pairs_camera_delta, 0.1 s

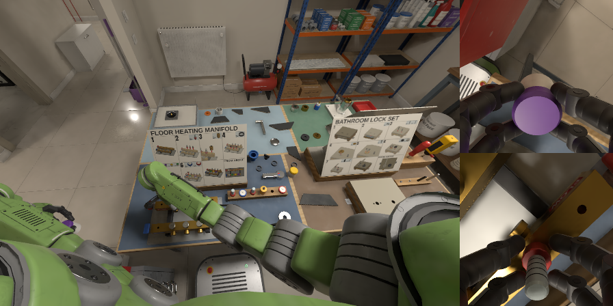R -251 220 770, 0 58 81, -75 -54 38, 20, tips 18 -17 146, 18 19 147, -18 18 147, -18 -17 147. L -580 260 603, 0 58 81, -60 -65 47, 21, tips 18 19 145, 18 -18 145, -18 -17 145, -18 18 145. Base. Head -6 54. Camera 844, 0 -58 -81

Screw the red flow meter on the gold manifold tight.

R: position x=+1 y=-14 z=-21 grip=-2 thumb thumb_x=+0 thumb_y=+0 thumb_z=+0 index index_x=+0 index_y=-2 index_z=+0 middle middle_x=+0 middle_y=+0 middle_z=+0 ring ring_x=+0 ring_y=+0 ring_z=+0 | L: position x=+0 y=+0 z=-1 rotation rx=+0.1 ry=+0.0 rz=+0.0 grip=-15 thumb thumb_x=-1 thumb_y=-16 thumb_z=-7 index index_x=+7 index_y=+25 index_z=-12 middle middle_x=+7 middle_y=+23 middle_z=-11 ring ring_x=+7 ring_y=-25 ring_z=-12 | base forward=+0 left=+0 turn_left=+0.0
